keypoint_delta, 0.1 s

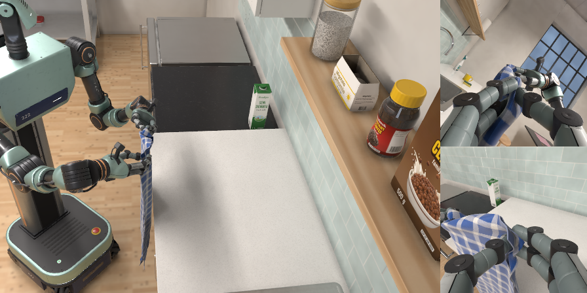R -147 950 942, 66 34 66, 71 0 -71, 0, tips 0 -8 146, 12 6 148, -12 5 147. L -169 983 1119, 17 -34 -92, -84 -55 5, 0, tips 0 7 146, 12 -3 148, -12 -4 146. Camera 2194, 6 68 73, 100 -9 0

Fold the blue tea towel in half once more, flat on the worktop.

R521507507507500494506501493t500519490i500484493m500485493 L519507503510502501510502503t500482491i500516492m500511494
